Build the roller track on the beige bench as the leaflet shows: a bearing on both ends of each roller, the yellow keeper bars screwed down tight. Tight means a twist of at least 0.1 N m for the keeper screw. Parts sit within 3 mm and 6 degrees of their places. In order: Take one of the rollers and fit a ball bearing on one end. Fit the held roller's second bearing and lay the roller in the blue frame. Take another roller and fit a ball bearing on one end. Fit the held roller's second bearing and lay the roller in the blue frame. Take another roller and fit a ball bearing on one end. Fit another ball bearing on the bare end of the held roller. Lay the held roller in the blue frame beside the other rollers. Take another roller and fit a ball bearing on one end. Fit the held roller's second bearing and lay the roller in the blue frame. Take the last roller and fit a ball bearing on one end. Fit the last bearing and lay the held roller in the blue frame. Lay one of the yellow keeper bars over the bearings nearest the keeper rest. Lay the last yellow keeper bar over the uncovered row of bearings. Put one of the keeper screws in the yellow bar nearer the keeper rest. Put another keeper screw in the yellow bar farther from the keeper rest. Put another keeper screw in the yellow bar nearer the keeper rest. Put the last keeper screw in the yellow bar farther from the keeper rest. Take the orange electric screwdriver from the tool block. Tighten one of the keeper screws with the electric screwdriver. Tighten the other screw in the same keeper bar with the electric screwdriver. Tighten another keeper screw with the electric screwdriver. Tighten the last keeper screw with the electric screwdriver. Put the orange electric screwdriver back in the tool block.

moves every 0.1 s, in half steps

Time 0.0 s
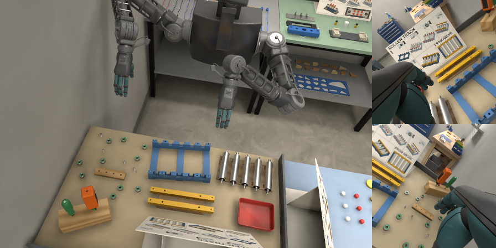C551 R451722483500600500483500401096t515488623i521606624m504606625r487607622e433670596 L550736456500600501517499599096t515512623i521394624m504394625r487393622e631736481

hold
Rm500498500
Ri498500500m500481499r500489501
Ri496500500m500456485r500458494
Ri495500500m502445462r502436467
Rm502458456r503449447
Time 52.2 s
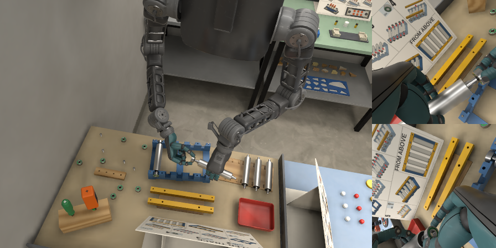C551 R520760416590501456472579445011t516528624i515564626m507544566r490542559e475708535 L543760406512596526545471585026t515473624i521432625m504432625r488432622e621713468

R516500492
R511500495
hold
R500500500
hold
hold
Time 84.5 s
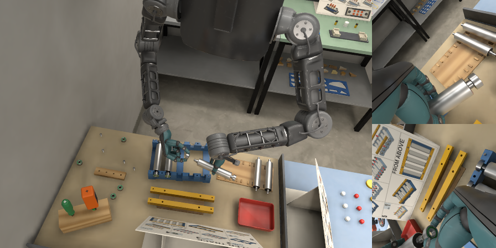C551 R514759420591503458472579446011t515528624i515564625m506545563r490542556e468706538 L545761406484596476459471413026t515473624i521432625m505432625r487432621e624696417

hold
R506502495
R521504488
R532504483
R529502484
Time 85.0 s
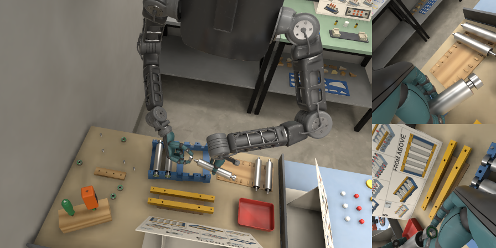C551 R518760417591503458472579446011t515528624i515564625m506545563r490542556e470707536 L545761406484596476459471413026t515473624i521432625m505432625r487432621e624696417

R521502488
R516500492
R514500495
R507500497
hold
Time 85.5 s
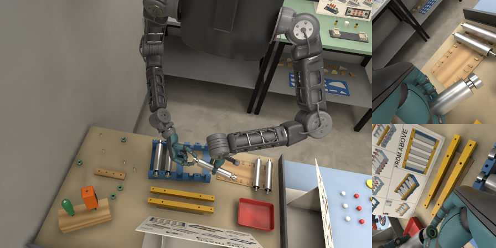C551 R521760416591504458472579446011t515528624i515564625m506545563r490542556e473708534 L545761406484596476459471413026t515473624i521432625m505432625r487432621e624696417

hold
Rt501506499i500495499
Rt499500500i500499500
Rt500498500i500502500
Rt500496500i500504500
Rt500493500i500507500m500500502r500499502
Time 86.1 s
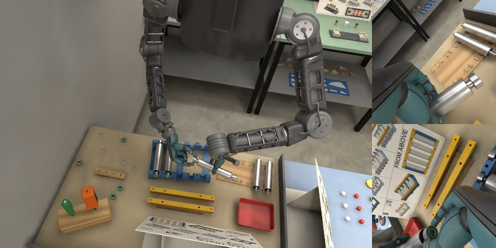C551 R521760416591504458472579446015t515526624i515566625m506545563r490542556e473708534 L545761406484596476459471413026t515473624i521432625m505432625r487432621e624696417

Rt500495500i500507500m500497504r500499505
Rm500498507r500499506
Ri500502500m500499507r500499506
R488500506m500501506r500499505
R465498517m500501504r500499504
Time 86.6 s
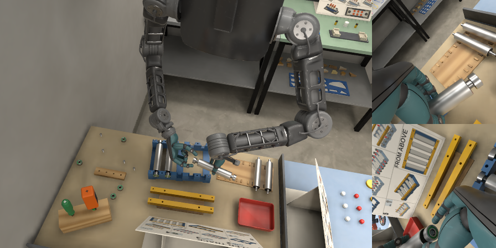C551 R521760416591503458472579446022t514521624i515573625m506543571r490540564e473708535 L546761405484596476459471413026t515473624i521432625m505432625r487432621e624696417

R435500532502498511500
R408504545506494529500m500501502
R395508557510488544500 L494502505502492501500
R391514565510486554500 L481506516505480504500
R392520567511484560500 L467512528511464505500
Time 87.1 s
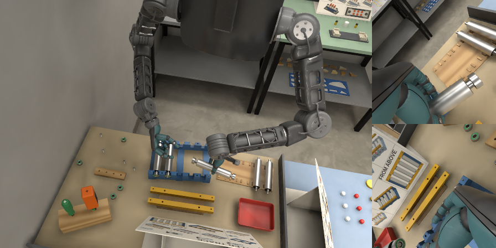C551 R499762428589530465455572448023t514521624i515573625m506544574r490540566e460700544 L544762407485596476464472411026t515473624i521432625m505432625r487432621e623697418

R398524567513484564500 L460514535514450508500
R399524565512484565500 L456516537516442509500i501513496m499505498
R403524566514484567500 L459514537517438510500
R403524566514484567500 L460514535517438510500
R403526566514484567500 L462514532517438510500
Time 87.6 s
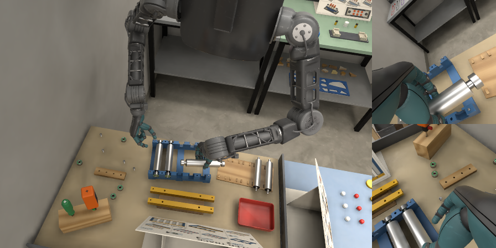C551 R472770446561577482428544446023t515521624i515573625m506544574r490540566e457691554 L534766416488598483513485402026t515474624i522433625m504432625r487432621e621704428

R404528568514484567500 L462514532517438510500t501478493i499512497m500505499
R404530568515484565500 L464514533519438511500
R406536565513484561500e522486524 L464514533517438510500
R410544563512486555500e524492518 L464514533517438510500
R431552551508490543500 L464514533516438512500
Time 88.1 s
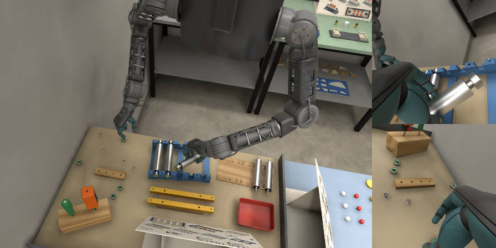C551 R446779463513599497422509439023t515521624i515573625m506544574r490540566e461686561 L524770425487599492564502423026t515473624i522432625m503432625r487432621e623709442

R461554531504494528500 L464516533516438512500
R486544512504496515500 L464518533517438510500
R498524503 L461520533517438510500e493514591
R500506500 L463528535516438509500
L467536533515440511500
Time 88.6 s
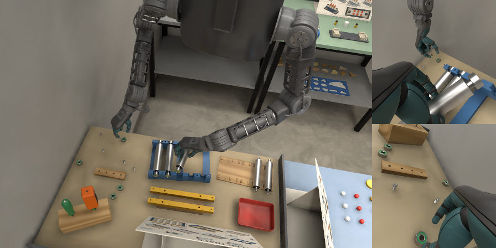C551 R440787467500600500423500436023t515521624i515573625m506544574r490540566e466690559 L515775433482598499592516463026t515473624i522432625m503432625r487432621e623713462

L475542524511452508500
L486544512506472505500
L495534504503486502500
L499518502
hold
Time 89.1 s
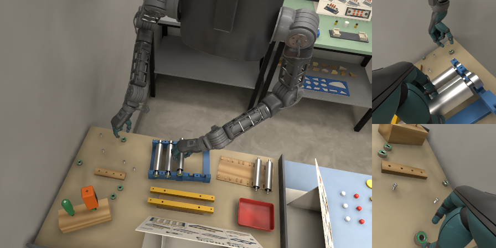C551 R440787467500600500423500436023t515521624i515573625m506544574r490540566e466690559 L511785437478597501597522494026t515473624i522432625m503432625r487432621e619713472

hold
hold
hold
hold
L498514499497500500500
L497528500494500501500
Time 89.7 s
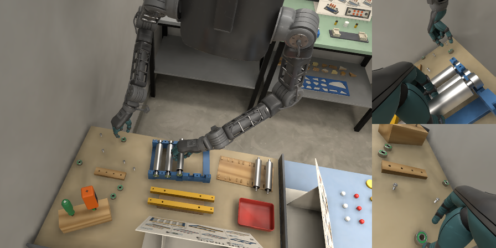C551 R440787467500600500423500436023t515521624i515573625m506544574r490540566e466690559 L511786437477597499597522494026t515473624i522432625m503432625r487432621e619713472

L498530503
L499522502
L497518500
L499522502
hold
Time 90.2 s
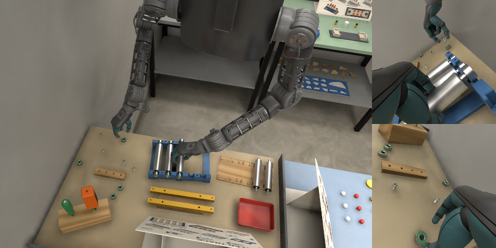C551 R440787467500600500423500436023t515521624i515573625m506544574r490540566e466690559 L510792438477597498597523493018t515468623i522436625m503434625r487432621e618713471

Li499511497m501506498
Li499510497m501506498r500504499
Lt501485495i499511497
hold
Lt501489497m500503499r500505499
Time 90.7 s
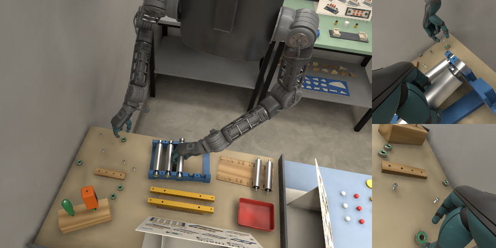C551 R440787467500600500423500436023t515521624i515573625m506544574r490540566e466690559 L510792438477597498597523493007t516462621i522441623m504439623r487434621e617714470

hold
L500502500496498499500m500503500
L499508502491498499500t500488496i499507499r501505499
L499508504490498500500
Li499508498m500502499
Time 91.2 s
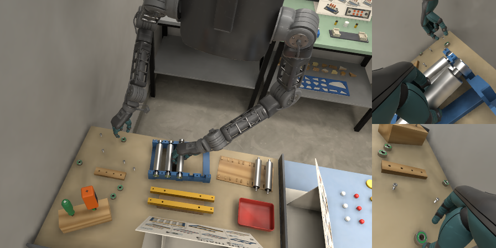C551 R440787467500600500423500436023t515521624i515573625m506544574r490540566e466690559 L510793438477597493597522493006t515462622i521442624m504441624r487436621e617714472

Lt501487496i499509497m500503499
Lr500505499
Lt501486495
hold
Lr501505498
L500500500498500499500
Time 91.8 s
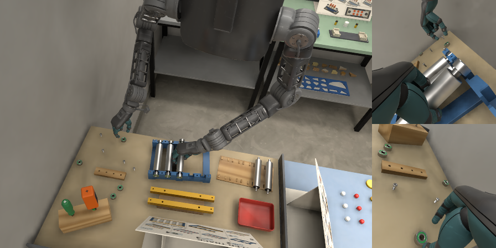C551 R440787467500600500423500436023t515521624i515573625m506544574r490540566e466690559 L510793438477597493597522493004t515462622i521443624m504443623r487437621e617713472

L499502502497500500500
L499504504494500501500
L500506503490500500500
L502508501488500499500
L500508500488500499500
